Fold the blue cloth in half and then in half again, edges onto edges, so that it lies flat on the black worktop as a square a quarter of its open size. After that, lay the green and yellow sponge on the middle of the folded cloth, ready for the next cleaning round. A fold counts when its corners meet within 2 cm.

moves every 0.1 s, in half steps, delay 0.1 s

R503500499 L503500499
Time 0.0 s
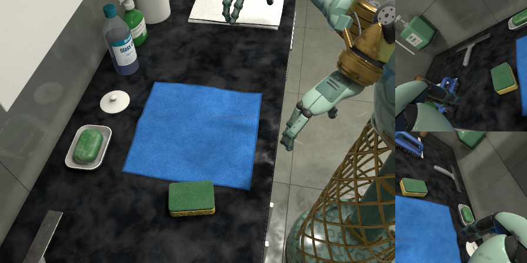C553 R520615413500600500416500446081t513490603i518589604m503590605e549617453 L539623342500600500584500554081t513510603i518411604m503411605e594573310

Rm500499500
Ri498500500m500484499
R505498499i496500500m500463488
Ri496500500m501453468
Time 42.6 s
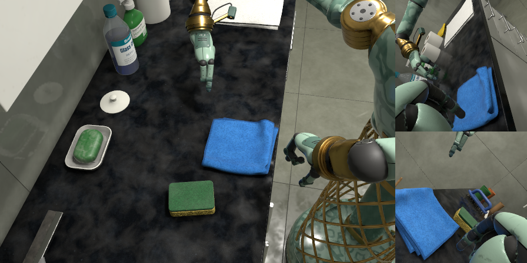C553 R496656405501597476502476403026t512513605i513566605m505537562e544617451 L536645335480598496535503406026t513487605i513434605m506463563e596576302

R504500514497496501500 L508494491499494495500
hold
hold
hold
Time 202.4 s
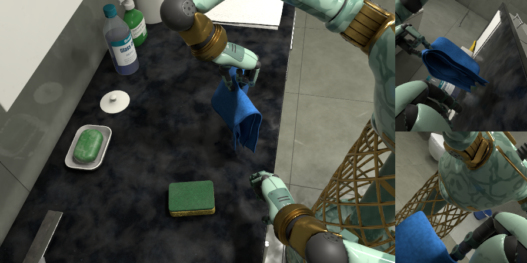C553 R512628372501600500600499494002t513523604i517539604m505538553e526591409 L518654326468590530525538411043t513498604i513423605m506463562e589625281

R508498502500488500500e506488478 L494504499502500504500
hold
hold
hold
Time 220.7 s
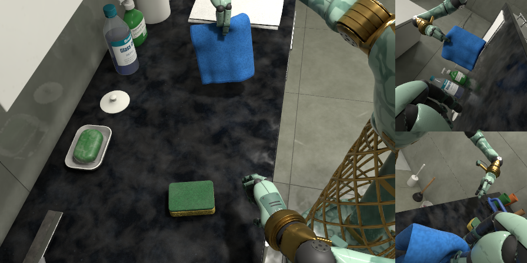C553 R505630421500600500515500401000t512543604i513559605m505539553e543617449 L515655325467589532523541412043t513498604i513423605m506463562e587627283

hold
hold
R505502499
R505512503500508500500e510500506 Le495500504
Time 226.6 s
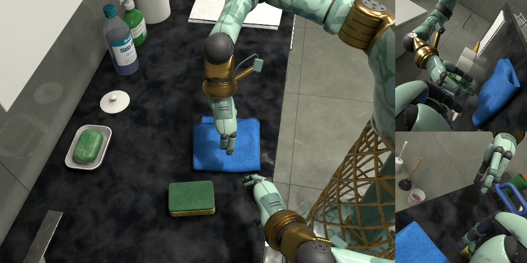C553 R506659362500599510501510401026t513513605i513566605m505537562e526612431 L515655325467589532523541412043t513498604i513423605m506463562e587627283

R482502531498506496500 L525488505491498495500
R475502543496508495500 L535484507487496495500
R472502548494508494500 L542482508487496495500
R469502549494508494500 L544482507488496493500
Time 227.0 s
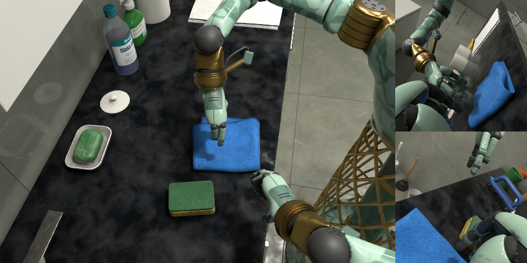C553 R501659370503600507497507400026t513513605i513566605m505537562e528613434 L520653326469592525526534410043t513498604i513423605m506463562e590623280

R469504549496508495500 L544482507486496492500
R470506547496508495500 L543482506486496492500
R473510547496506495500 L543480506486496492500
R474514545496506495500 L542480508486496492500
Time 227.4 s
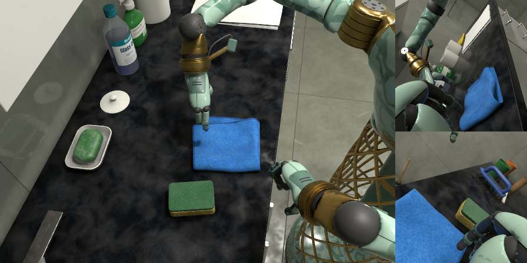C553 R494660380508600503492503400026t513513605i513566605m505537562e531615438 L529649327474595515531523408043t513498604i513423605m506463562e595615276

R475518543496506495500 L543482509486496492500
R478520541496506495500 L544482507486494492500
R479522539496506495500 L543482506486496492500
R479524539496504495500 L540482507486496492500
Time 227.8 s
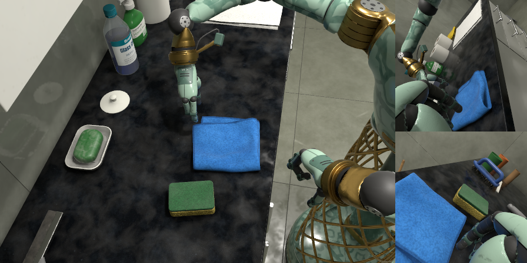C553 R488664389513599498487500401026t513513605i513566605m505537562e531617438 L538645329479598503536511407043t513498604i513423605m506463562e599606275

R480522537496504495500 L537484508488496493500
R483520534495504497500 L531488507490498494500e501484505
R487516527497504498500 L521492503493498496500
R495508513 L512496500
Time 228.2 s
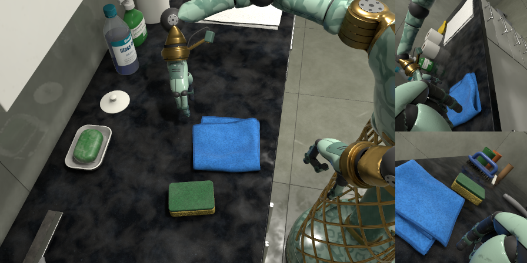C553 R483669397516599494484496401026t513513605i513566605m505537562e529618436 L545642330483598494538501408043t513498604i513423605m506463562e601600276

hold
R505498499
L504500500
hold
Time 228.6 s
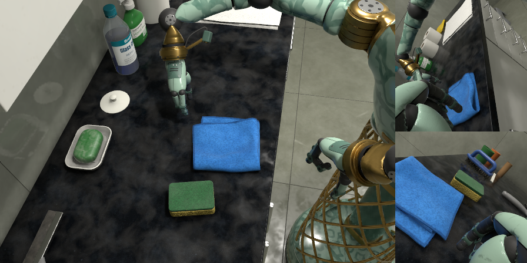C553 R482670398516598494484496401026t513513605i513566605m505537562e529619435 L545641330484599494539500408043t513498604i513423605m506463562e602599276

hold
R504498500
L503500502
R504498500
hold
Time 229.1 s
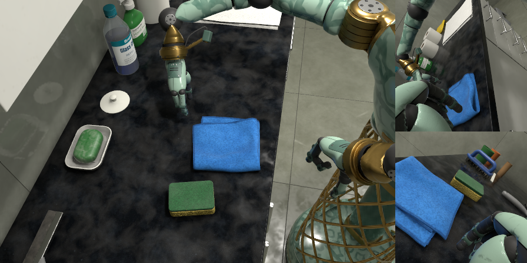C553 R482670399516598494484497401026t513513605i513566605m505537562e529619435 L545641331484599494539500408043t513498604i513423605m506463562e602599276

L503500499
hold
R505500499 L496502502501496498500
L484508511505486496500
L466516522509474493500
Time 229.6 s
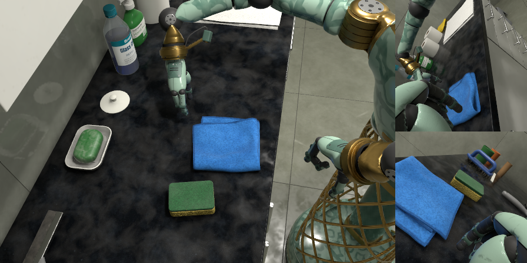C553 R482670399516598494484497401026t513513605i513566605m505537562e529619435 L544642331485599494541501409043t513498604i513423605m506463562e601599277

L450520531512464491500
L439524534516458489500
L435526536518454490500
L437526537518452490500e447508548
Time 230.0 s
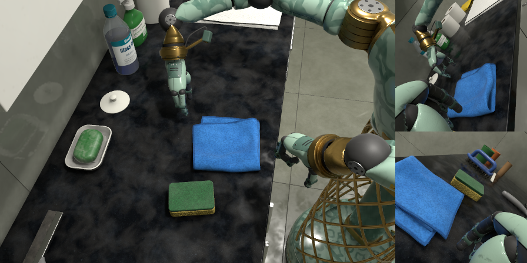C553 R482670399516598494484497401026t513513605i513566605m505537562e529619435 L532647338494600501564504424043t513498604i513423605m506463562e592598283

L437526537518452490500
L437526537518452490500
L438526535518452490500
L437528537518454490500
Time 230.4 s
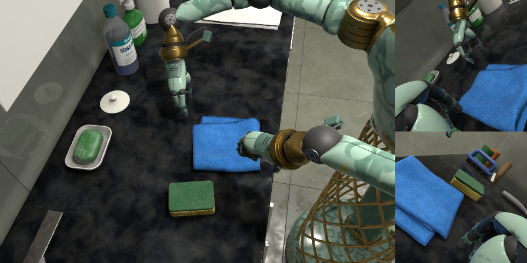C553 R482670399516599494484497401026t513513605i513566605m505537562e529619435 L518652346501599513587505452043t513498604i513423605m506463562e582598294

L437528537518454490500
L444530532515458490500
L460538525511466493500
L477542516506478497500
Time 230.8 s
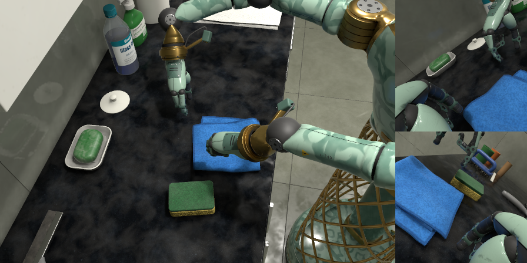C553 R482670399516598494484497401026t513513605i513566605m505537562e529619435 L504659354504597525598501482043t513498604i513423605m506463562e573603308

L493542505504490500500
L503538499
L507532500
L507526500
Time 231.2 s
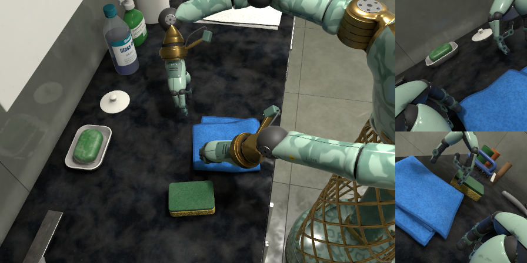C553 R482670399516599494484497401026t513513605i513566605m505537562e529619435 L502668356503596528599500489043t513498604i513423605m506463562e570609313

L507522500e495528504
L506520501
L508518502
L508512507
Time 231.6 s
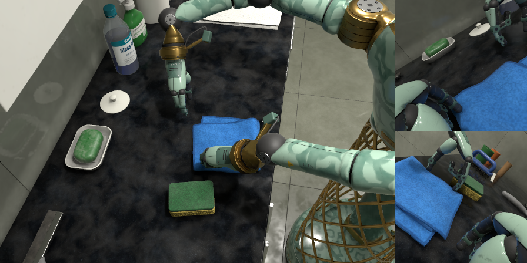C553 R482670399516598494484496401026t513513605i513566605m505537562e529619435 L502673356503596528599500489043t513498604i513423605m506463562e570613314

L508506510
L508502514
L508500514
L508498514
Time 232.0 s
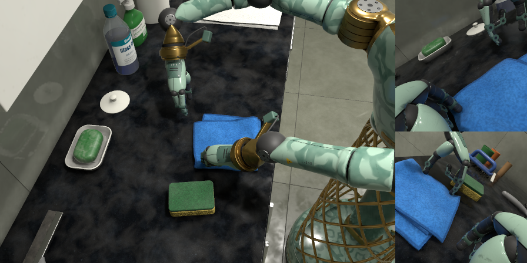C553 R482670399516598494484497401026t513513605i513566605m505537562e529619435 L502674358503596528599500489043t513499604i513423605m506463562e569614315

L508498514
L509494512
L509486508t500500501
L508478502
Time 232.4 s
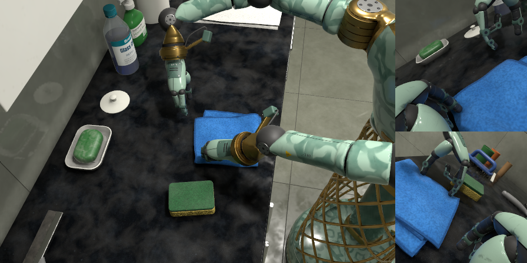C553 R482670399516598494484497401026t513513605i513566605m505537562e529619435 L502673361503596528599500489043t513499604i513423605m506463562e569614317

L507474500
L507472500
L507472500
L508478498t500500499
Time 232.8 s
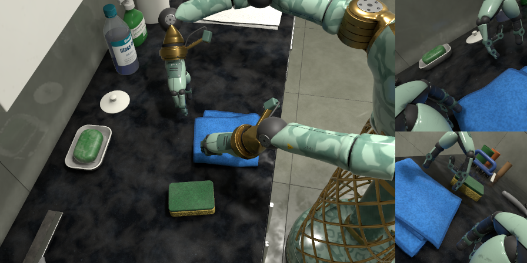C553 R482670399516598494484497401026t513513605i513566605m505537562e529619435 L502668361503596528599500489043t513499605i513423605m506463562e570610317

R507498500
hold
hold
R505498499
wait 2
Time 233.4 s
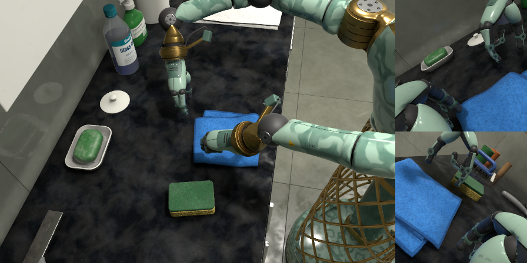C553 R482670399516598494484497401026t513513605i513566605m505537562e529619435 L502666361503596528599500489043t513499604i513423605m506463562e570609317

L508500498
hold
L508498498
hold
hold
